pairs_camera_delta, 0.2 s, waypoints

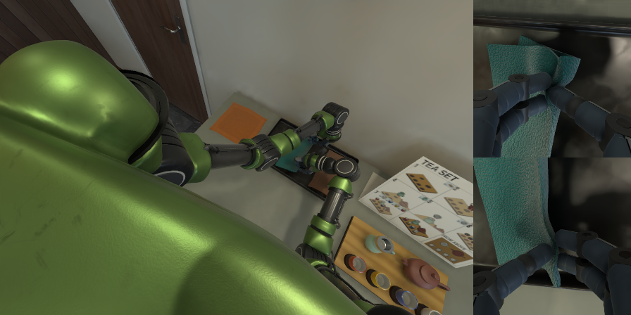R 307 42 799, -14 18 97, 77 63 0, 1, tips 0 -8 143, 12 11 146, -12 9 145. L 407 -85 857, -14 19 97, 77 63 -1, 0, tips 0 6 143, 12 -10 146, -12 -9 146. Base. Head 37 65. Camera 807, 0 -42 -91

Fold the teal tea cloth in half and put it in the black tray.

R: position x=+15 y=+14 z=+1 rotation rx=+1.0 ry=-1.0 rz=+0.4 grip=-1 thumb thumb_x=+0 thumb_y=+12 thumb_z=-5 index index_x=+0 index_y=-11 index_z=-4 middle middle_x=+0 middle_y=-8 middle_z=-3 | L: position x=+15 y=+14 z=+1 rotation rx=+1.0 ry=-1.0 rz=+0.4 thumb thumb_x=+0 thumb_y=-10 thumb_z=-5 index index_x=+0 index_y=+10 index_z=-4 middle middle_x=+0 middle_y=+11 middle_z=-4 | base forward=+0 left=+0 turn_left=+0.0
